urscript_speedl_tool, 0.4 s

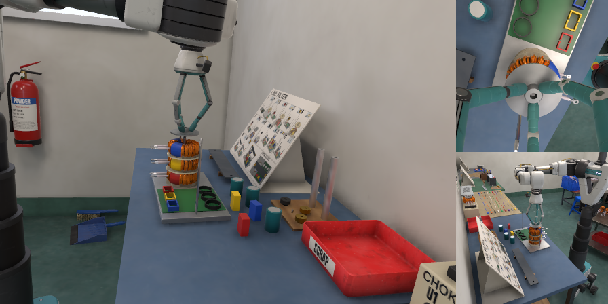R -98 199 927, -2 100 0, -100 -2 -9, 18, tips 0 -13 199, 14 8 200, -14 10 200. Base. Camera 373, 2 27 96, 100 -9 0

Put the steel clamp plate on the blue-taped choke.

speedl(in_tool([0.003, 0.004, 0.044, 0.00, 0.00, 0.00]), a=5)
rq_move(250)
set_thumb([0.000, 0.000, 0.000])
set_index([0.000, 0.000, 0.000])
set_middle([0.000, 0.000, 0.000])
set_base([0.000, 0.000, 0.000])
